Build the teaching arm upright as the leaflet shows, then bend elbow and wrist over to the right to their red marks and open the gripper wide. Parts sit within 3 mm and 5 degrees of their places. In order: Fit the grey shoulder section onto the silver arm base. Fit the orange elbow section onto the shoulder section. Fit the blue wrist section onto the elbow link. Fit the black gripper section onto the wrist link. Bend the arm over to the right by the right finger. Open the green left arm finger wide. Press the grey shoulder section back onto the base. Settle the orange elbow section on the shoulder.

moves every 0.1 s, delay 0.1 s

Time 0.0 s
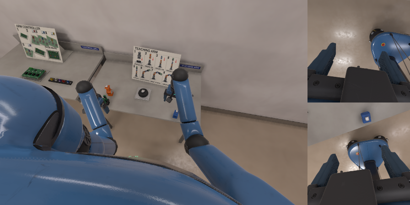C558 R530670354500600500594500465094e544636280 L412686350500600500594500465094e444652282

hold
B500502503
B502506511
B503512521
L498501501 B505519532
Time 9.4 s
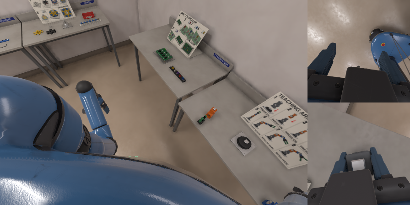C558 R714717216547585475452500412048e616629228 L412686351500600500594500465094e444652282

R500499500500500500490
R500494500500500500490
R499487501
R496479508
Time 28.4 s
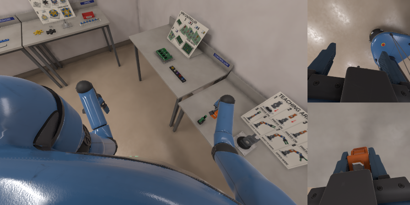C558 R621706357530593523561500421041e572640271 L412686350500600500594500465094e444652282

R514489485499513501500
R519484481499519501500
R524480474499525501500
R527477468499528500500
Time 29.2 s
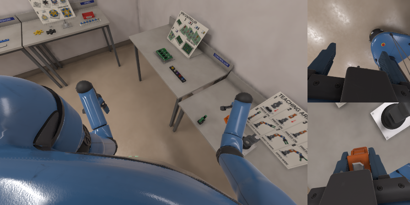C558 R637691338535593501503500400041e577641268 L412686351500600500594500465094e444652282

R525476469499530500500
R526478468499530500500
R526480469499530500500
R525482470499529500500
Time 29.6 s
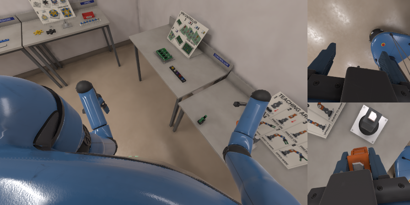C558 R648680324532593484459499409041e584638269 L412686350500600500594500465094e444652282

R524485471499527499500
R522488472499525499500
R519492474500522499500
R516495478500518498500
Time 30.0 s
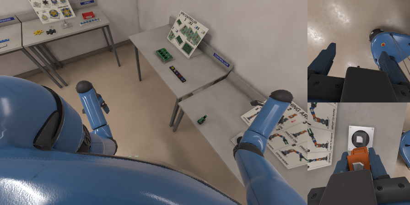C558 R658674311523593472425498434041e592633269 L412686350500600500594500465094e444652282

R511502484499512499500
R506507491499507499500
R502507497
R500506499
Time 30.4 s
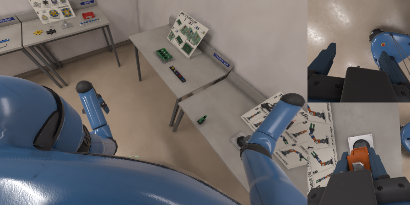C558 R664675304518593467413499450041e596632268 L412686351500600500594500465094e444652282

hold
hold
hold
hold
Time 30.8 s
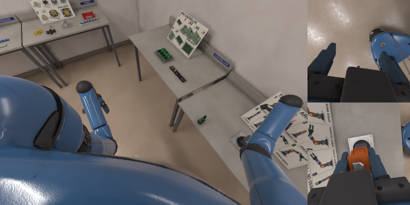C558 R664676304518592467413499451041e596632268 L412686350500600500594500465094e444652282

R500504500
R500508499501501500500
R500509498
R500510499
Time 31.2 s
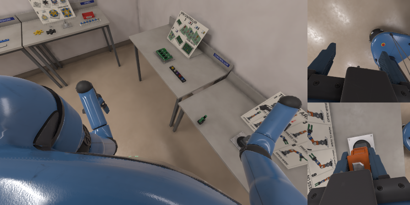C558 R664679303518593467413500451041e596632267 L412686350500600500594500465094e444652282

R499511500
R499511500
R500510500
R500508500
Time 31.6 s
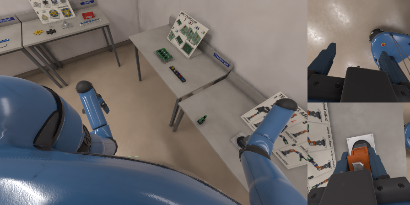C558 R664683303518593467413500451041e596633267 L412686351500600500594500465094e444652282

hold
hold
hold
R500504500
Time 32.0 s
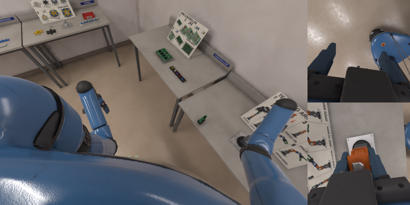C558 R664683304518593467413500451041e597632268 L412686351500600500594500465094e445652282

R500500501
R500499501
hold
hold
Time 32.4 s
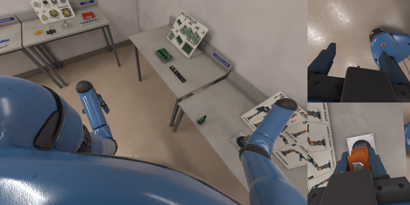C558 R664683303518593467413500451041e595633267 L412686351500600500594500465094e444652282

R500499501500500500520
hold
hold
hold
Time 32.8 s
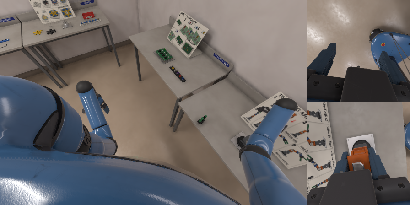C558 R664683303518593467413500451042e596633267 L412686351500600500594500465094e444652282

hold
R499500500
R499499500
R499494501
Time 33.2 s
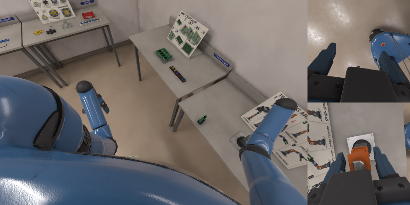C558 R664683304518593467413500451061e596632267 L412686350500600500594500465094e444652282

R498488504
R495478507
R494470507
R502472496501500498500
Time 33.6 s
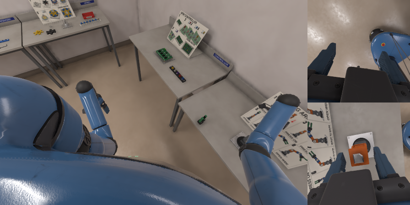C558 R662676306518593467413500451061e595632269 L412686351500600500594500465094e444652282

R511481481501500497500
R517493463500500498500
R517503450498501498500
R509514443497502500500
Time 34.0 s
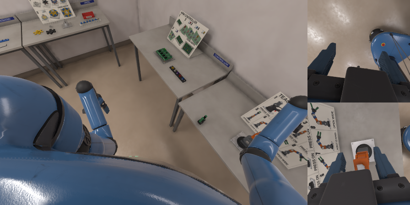C558 R667669295522592468413503451061e596634264 L412686350500600500594500465094e444652282

R499520442496502502500
R490523443495503504500
R486525444494503505500
R484527446494503504500
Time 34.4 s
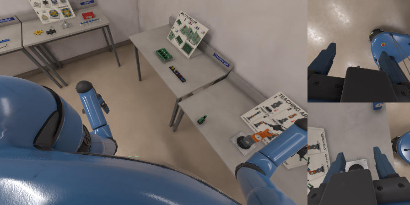C558 R665678270516591462411497455061e591642252 L412686351500600500594500465094e444652282

R484529448495503503500
R489532449495503501500
R495534450496502499500
R500535451497501497500
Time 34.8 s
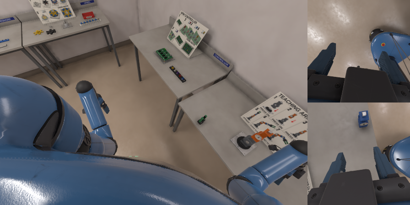C558 R660692247512588454409491459061e582648241 L412686351500600500594500465094e444652282

R503534453498500495500
R506530459498499494500
R506524467499499493500
R505516477500499495500
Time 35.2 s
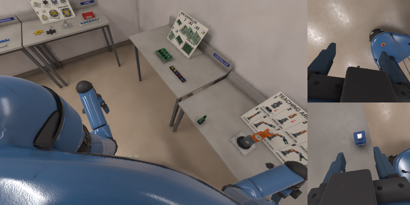C558 R661706228518586452409496459061e575651233 L412686351500600500594500465094e444652282

R503509486500499497500
R502504494499499498500
hold
hold
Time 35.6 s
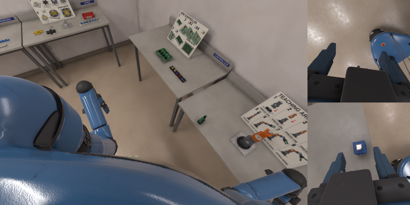C558 R662710222522585452409500458061e572652231 L412686351500600500594500465094e444652282

R500500500
R500501499
R501505496
R502511493
R504520489
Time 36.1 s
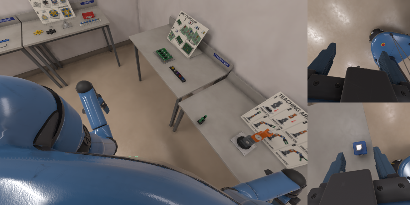C558 R662711221522585451409500458061e572652231 L412686351500600500594500465094e444652282

R505526486
R505522488
R504514492501499499500
R501506496
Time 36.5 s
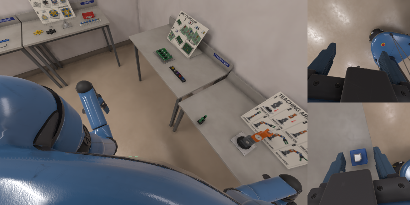C558 R664720216522585451409499458061e575651230 L412686351500600500594500465094e444652282

hold
R500499500500500500500
hold
R500500500500500500460
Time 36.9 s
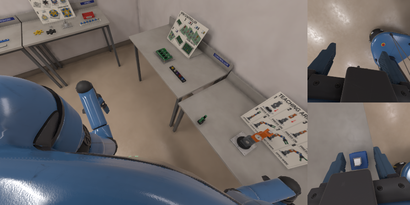C558 R665722215523585452410500457061e575651230 L412686351500600500594500465094e444652282

R500500500500500500460
R500500500500500500460
hold
R500500500500500500460
